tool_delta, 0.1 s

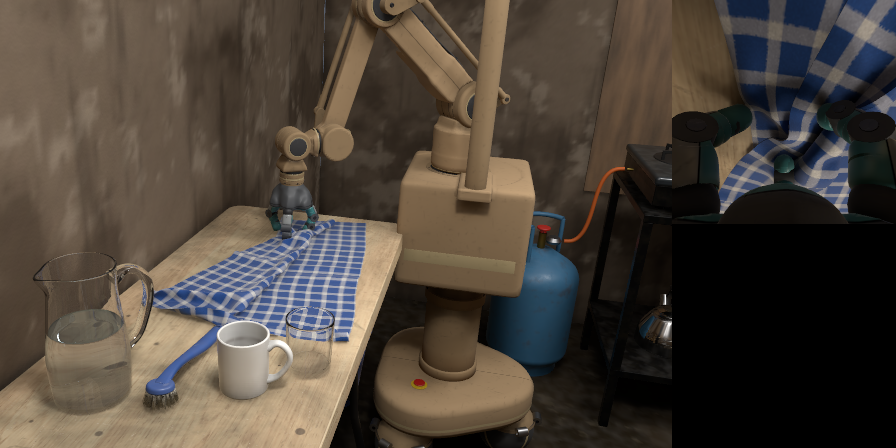R -93 569 1486, -2 100 2, 82 2 -58, 66, tips 0 -43 119, 38 22 120, -37 22 120. Camera 592, 1 35 94, 100 -4 0

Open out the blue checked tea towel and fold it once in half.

R500500487500500500499t500500501i499499500m501500500
